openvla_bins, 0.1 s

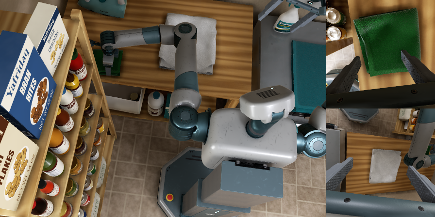R 411 -311 1164, -36 31 88, -93 -24 -29, 128. L -277 -229 1678, -14 28 95, 4 -96 29, 95. Camera 2403, 5 -36 -93

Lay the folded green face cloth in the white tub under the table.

128 128 128 128 128 128 255 127 130 133 128 128 128 190
